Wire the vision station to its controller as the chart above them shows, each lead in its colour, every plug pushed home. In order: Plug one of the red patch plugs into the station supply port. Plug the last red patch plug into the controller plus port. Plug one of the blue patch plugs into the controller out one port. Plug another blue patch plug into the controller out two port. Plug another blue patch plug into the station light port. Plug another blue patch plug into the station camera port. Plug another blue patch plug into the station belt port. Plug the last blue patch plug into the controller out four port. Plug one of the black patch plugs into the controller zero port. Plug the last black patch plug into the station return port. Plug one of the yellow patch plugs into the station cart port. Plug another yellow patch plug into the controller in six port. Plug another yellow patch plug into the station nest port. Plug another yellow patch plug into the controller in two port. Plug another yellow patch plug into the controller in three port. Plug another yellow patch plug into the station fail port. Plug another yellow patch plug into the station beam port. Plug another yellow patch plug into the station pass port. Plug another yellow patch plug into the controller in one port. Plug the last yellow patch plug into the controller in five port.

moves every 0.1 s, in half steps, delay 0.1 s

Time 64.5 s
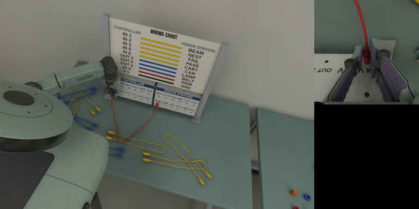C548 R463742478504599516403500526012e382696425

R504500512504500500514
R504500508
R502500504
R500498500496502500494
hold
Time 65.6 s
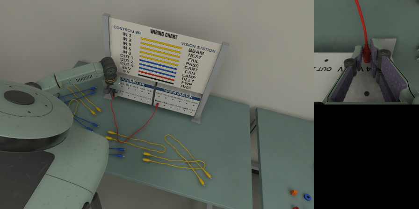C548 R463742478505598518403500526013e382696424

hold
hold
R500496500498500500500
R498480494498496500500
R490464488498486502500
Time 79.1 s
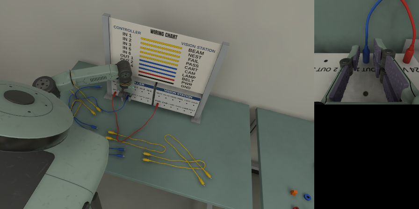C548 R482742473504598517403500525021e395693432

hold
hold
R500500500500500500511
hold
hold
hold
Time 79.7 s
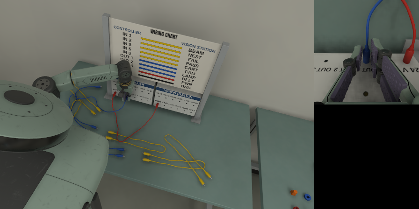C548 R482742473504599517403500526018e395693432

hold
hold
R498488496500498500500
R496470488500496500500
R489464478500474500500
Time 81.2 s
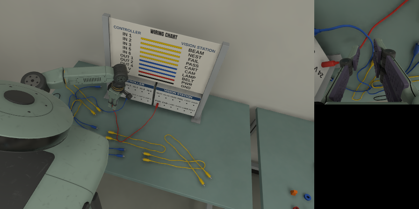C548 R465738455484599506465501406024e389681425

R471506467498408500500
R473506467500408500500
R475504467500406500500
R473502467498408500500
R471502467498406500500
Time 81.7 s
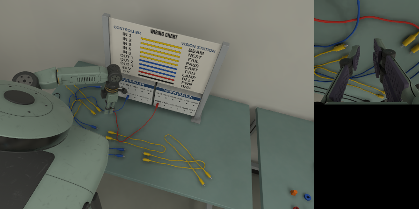C548 R458739447485599492547500412024e383676420

R469504469500408500500e459506465
R469504469500406500500e455518465
R469506469498406500500e451508454
R469506469498406500500e452506448
R471506469500406500500e450516446
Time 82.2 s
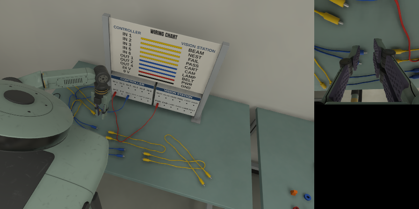C548 R450740439496599483597500478024e373676410

R473506469500410500500e452506438
R469508465500408500500e458490427
R467510465498412500500e454510426
R469508469498420500500e456518431
R473506473500432500500e468506435
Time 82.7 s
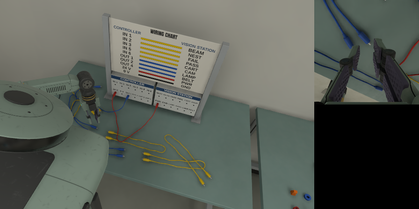C548 R441742430510599486583499555024e360678392

R477504477500444500500
R483504481500456500500
R488502488498474500500
R494500494498488500500
hold
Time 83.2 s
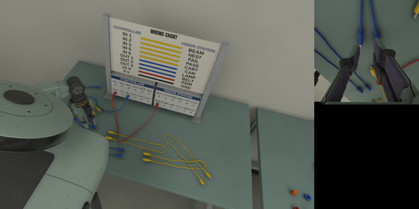C548 R437743425515598491555500584024e355677378

hold
R490516500500508500500
R480532499500514500500
R478542499500514500500
R480544501502512502500
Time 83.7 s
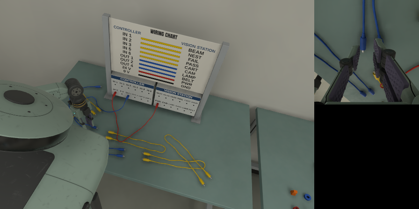C548 R434748425514598490559500581024e353679377

R488534504502508502500
R494524502
hold
R500504500
hold
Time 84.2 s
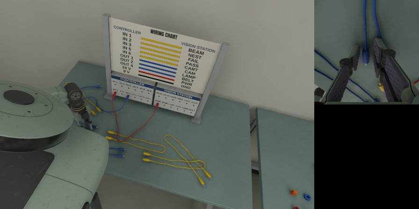C548 R432754425513599490563499578024e352683377

R500504500498500500476
hold
hold
hold
hold
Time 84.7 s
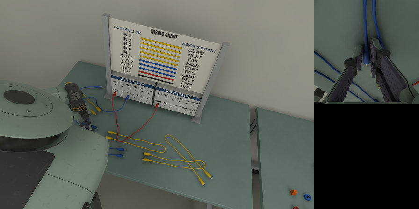C548 R432755425513599490563499578013e352683377

hold
R500494500
R500472500
R500446500
R500430500
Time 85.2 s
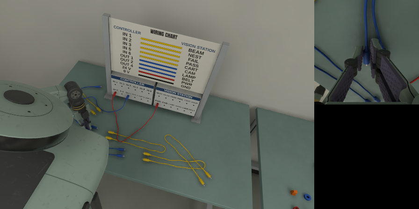C548 R432751425513599490563500578012e352682377

R502434498
R502458500
R502484500e500500500
Re498506502
hold
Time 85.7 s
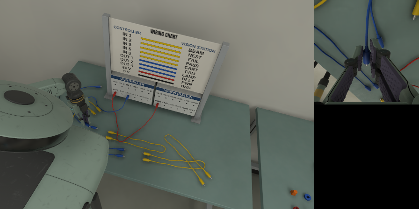C548 R432739425513599490563500578012e354677375

R502498500500502500500
R510486506500522500500
R520470511500546500500
R526458513500568500500
R530452511500584500500
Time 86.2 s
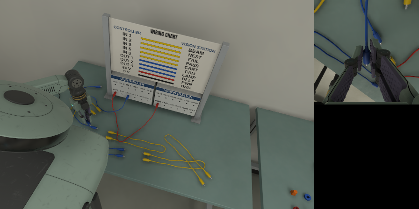C548 R435735427511599487579500562012e355677380

R536454513500590500500
R540458513500594500500
R543466517500594500500
R543472519500594500500
R545480522500594500500e554486566
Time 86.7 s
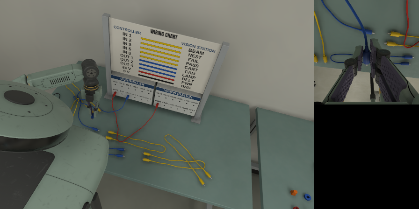C548 R445724430498599483599499483012e364678400

R545490524502592500500e554486558
R547496524502594500500e554490554
R547502522500594500500e553488546
R547506524500594500500e551496544
R549508524500594500500e547496540
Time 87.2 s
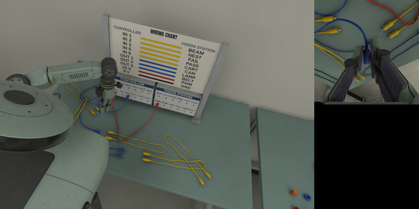C548 R457722436485598491552500414012e379676416

R547512522500592500500e539494529
R547514522502594498500
R545518520502592498500e529516527
R543522519500592500500e525502519
R543524519500592500500e523506517
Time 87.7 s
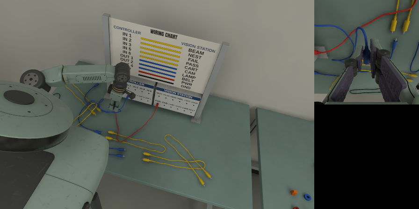C548 R470726442483598505470500405012e390677425

R543524521500592498500e519526521
R543528523500594498500e515544525
R543530525500596500500
R541532529502592500500
R541532537502594500500
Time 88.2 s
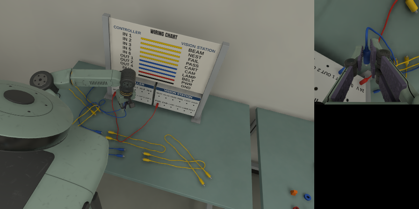C548 R481734448492599515408499460012e396684430

R534530547500592498500
R526528553500588498500
R516520551500554500500
R512514546502522500500
R509508532
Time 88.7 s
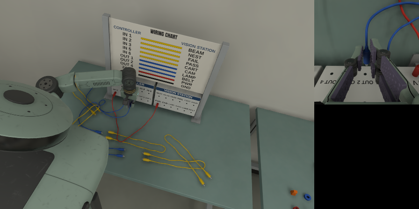C548 R488741460504599516403499525012e398694434

R507504520
R504500512
R504500508
hold
R502500502
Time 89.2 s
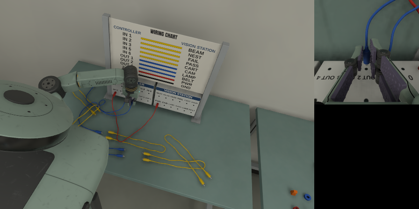C548 R490741465504598517403500526012e400695435

hold
hold
R502500508
R505500516
R505500520
R505500518
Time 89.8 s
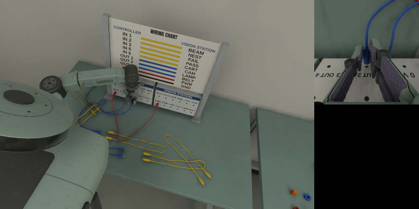C548 R491741467504598517403500526012e401695435

R503500516
R503502516
R503502516
R505502516
hold
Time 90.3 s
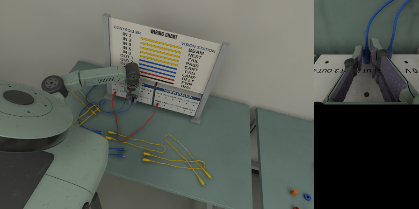C548 R491741470504599516403499526012e403695436

R504502508502500498514
R502502506
R500502502
R500502498500500500494
hold
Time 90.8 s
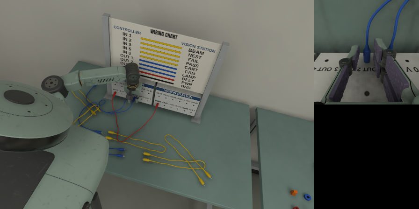C548 R492742470505598517403500526026e403695436

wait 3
R500500500
hold
hold
R500500500498500500511
hold
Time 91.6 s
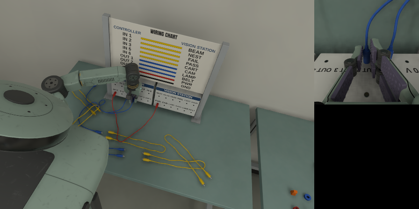C548 R492742470504598517403500525013e402695436

hold
hold
hold
hold
R498488496500498500500
R494470492500494500500
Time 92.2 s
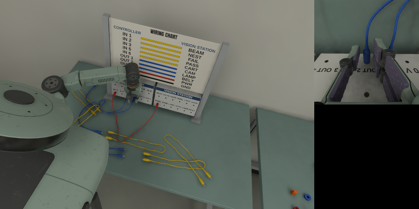C548 R492742470504599516403500525024e403695436

R485464483500474500500
R471476475500440500500e490478492
R463492471500416500500e490482492
R463500471500408500500e486464486
R463504473500404502500e491444482
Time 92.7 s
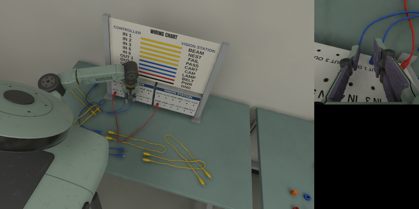C548 R486736465498598517401500488024e400690434

R465504475498406500500e495452484
R465506475498406500500e492472488
R465508475498404500500
R465508473500404500500
R467504473500406500500
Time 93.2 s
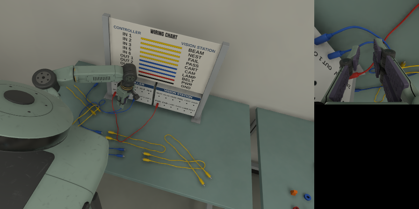C548 R477737458486599509446500416024e398680430

R469504473500406500500
R469504475498406500500e478498487
R471504477498404500500e474500485
R469504479500406500500e469496479
R469504479500406502500
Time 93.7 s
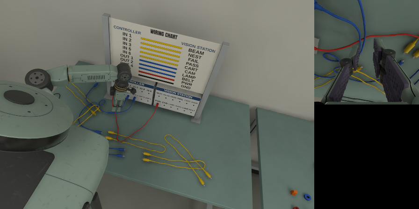C548 R468739452484599495529499404024e392678426

R467506477500406500500
R467506477500406500500
R465506475498404500500e451498460
R467504475498406500500e447524466
R467508475500404500500e443528460
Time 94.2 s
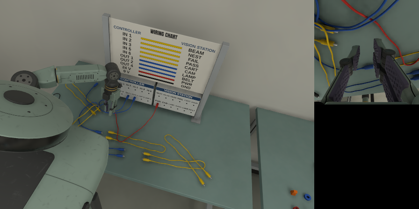C548 R460740446493599485591500459024e382675418

R467508475500406500500e448506448
R467506473498406500500e448502442
R467504473498408500500e448512442
R465506475500408500500e450506434
R467506477500418500500
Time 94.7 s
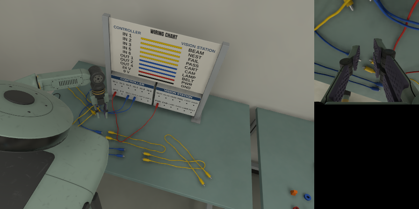C548 R451742439508598485590500543024e367679404

R469506479500430500500
R473506483498442500500e476492447
R478504489498456500500e477516465
R486502494500472500500e483526481
hold
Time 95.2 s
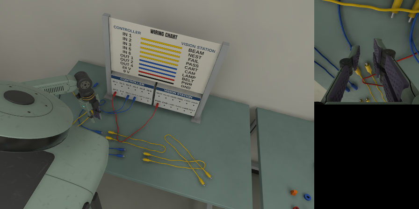C548 R443743434515598492550500587024e359678389

hold
hold
R515500472500488500500
R530500445500478500500
R534500439500476500500
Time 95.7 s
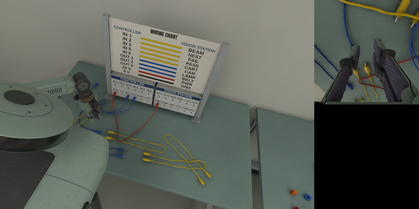C548 R443743432516598493542499591024e357679388

R526500455498480500500
R513500474
hold
R502500498500500498500
hold
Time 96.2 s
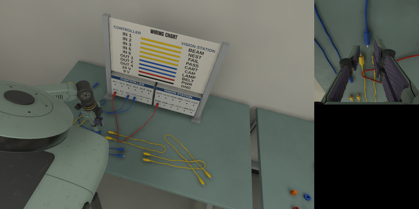C548 R448743422516599495529500596024e358674385

R500500500
R498502502
R490516506500496500500
R480530507500492500500
R478540507500492500500
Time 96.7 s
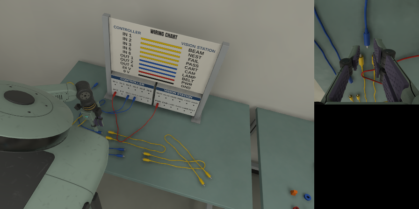C548 R448745422517598495528500596024e357675384

R482544503500492500500
R492536502e494518502
R498526500
R500514500
hold
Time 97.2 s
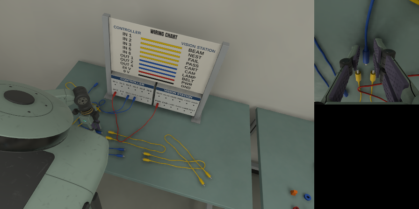C548 R444754423517598496523500597024e355679383

R500502500500500500476
hold
hold
hold
hold
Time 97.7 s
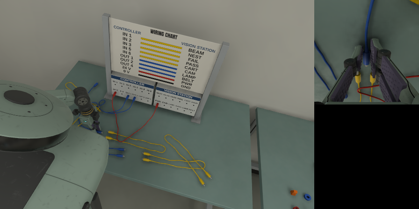C548 R444754423517598497523499597013e355679383

hold
R500496500
R500472500
R500446502
R502430500
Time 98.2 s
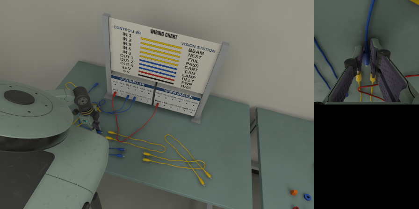C548 R444752423517598496523500597012e355678382

R504432500
R502458502
R502484502
hold
R500500500
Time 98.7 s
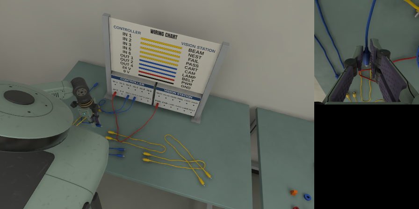C548 R445740423517598496523500597012e356674380

R504500500500504500500
R522500501500524500500
R544502501500546500500
R564500504500570500500e539520599
R572498504500586500500e554526616
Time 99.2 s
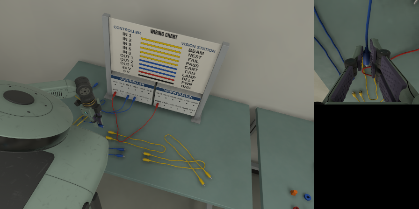C548 R449740424517598493539500592012e359674387

R574498506500592500500e566524616
R574498506502594500500e574522609
R570498506502592500500
R568498508502592500500
R566498508500594498500
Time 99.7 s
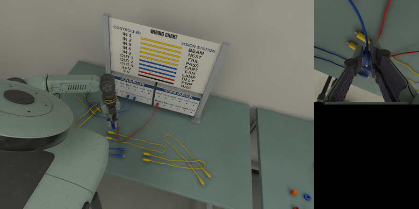C548 R469739425506598484594500533012e377680416

R564498508500594498500
R564496508500594500500
R564494506502596500500e596518553
R564494506502596500500e591506541
R562498508500594498500e585486527
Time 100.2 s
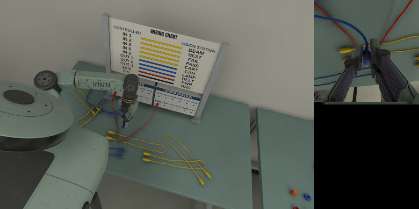C548 R486738427491598485586500449012e401685433

R562498510500596500500e583484521
R562500510500594498500e577494517
R564498508500594498500e574480508
R568498508500596498500e572482506
R566498508502594498500
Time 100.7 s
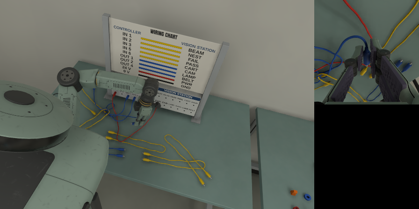C548 R502738429482598496517499401012e423682439

R566500510502596498500
R566500512500596498500
R568498512500598500500
R570498512500596500500
R572500512500594498500
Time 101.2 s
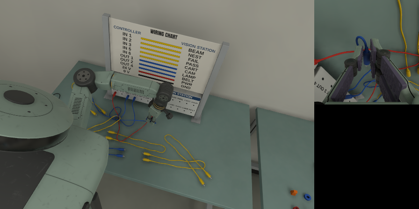C548 R520738432486598511435499424012e439684440

R573502516500596498500
R573506526502596498500
R559516544500594498500
R542524561500590498500
R524520561500558498500
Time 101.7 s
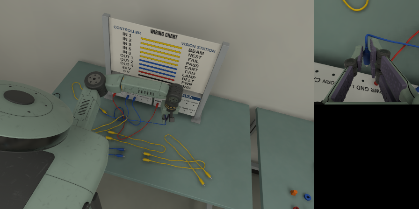C548 R538739438499599517400499500012e450688440

R514512551
R509504534
R505502520502500500500
R504500512
R504500508
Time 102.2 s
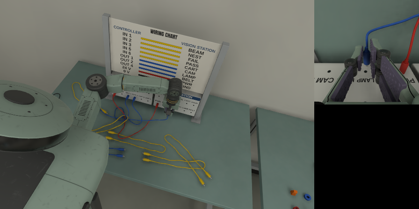C548 R542742449504599517403499525012e450692441

hold
hold
hold
R500500502
hold
R504500504
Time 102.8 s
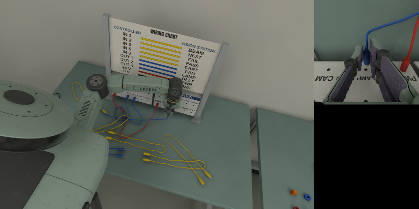C548 R543742451504598517403499525012e450691441

R508498508
R510498512
R507498516500500498500
R505500518
R505500518
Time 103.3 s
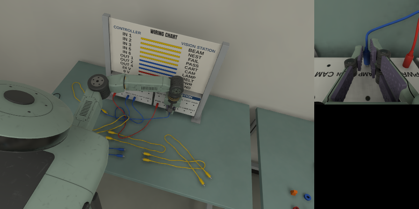C548 R544742453504599517403500525012e452692440

R505500518
R505500518
R506500514
hold
R504500510504502498514
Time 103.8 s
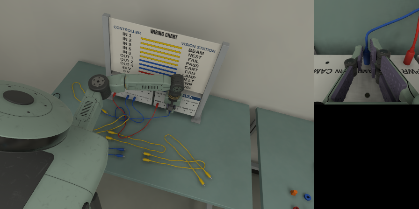C548 R545742455503599515403499525012e453692440

R504500506
R502500500
R500500498500500500494
hold
hold
